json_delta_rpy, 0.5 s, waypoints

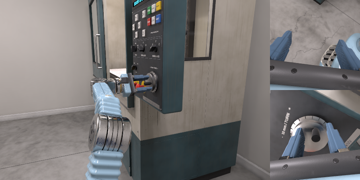R 465 -553 1071, 0 -100 0, -58 0 -82, 47. L 377 283 965, 40 -66 -64, -86 -51 -1, 94. Camera -277 -219 1227, 92 -34 -22, -35 -94 -2

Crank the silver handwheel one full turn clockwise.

{"right": {"position": {"x": 0.3, "y": -1.3, "z": 0.4}, "rotation": {"roll": 0.1, "pitch": -0.4, "yaw": 0.0}, "grip": 0.17}}
